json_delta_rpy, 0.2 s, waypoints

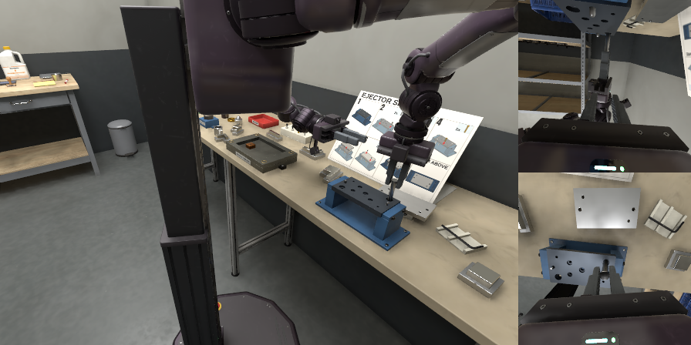R 434 -53 146, 0 2 -100, 63 -78 -2, 16. L 375 60 219, 48 -88 0, 88 48 0, 26. Base. Camera -7 -592 510, 13 86 -49, 99 -15 1

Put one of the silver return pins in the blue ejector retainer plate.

{"right": {"position": {"x": 0.2, "y": -0.7, "z": -1.6}, "rotation": {"roll": -0.1, "pitch": 0.0, "yaw": 0.0}, "grip": 0.00}, "left": {"position": {"x": 0.0, "y": -0.1, "z": 0.0}, "rotation": {"roll": 0.1, "pitch": -0.1, "yaw": 0.0}}, "base": {"forward": -0.1, "left": -0.2, "turn_left": 0.0}}
